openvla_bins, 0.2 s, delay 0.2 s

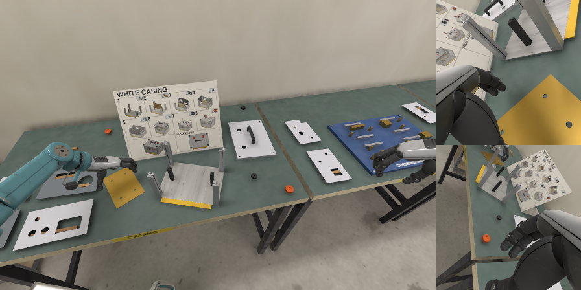R 457 78 503, 0 69 73, -88 -34 33, 45, tips 15 17 125, 24 76 125, 6 77 125. L -378 129 739, 1 69 73, -78 46 -43, 96, tips 16 19 119, 21 -110 120, 4 -114 120. Base. Head 8 46. Camera 1524, 0 -69 -72

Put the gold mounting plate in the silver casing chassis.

128 128 128 128 128 128 118 128 128 128 128 128 128 128 128 128 128 128 128 128 128 128 255 128 136 125 128 122 126 128 125 127 128 128 128 128 128
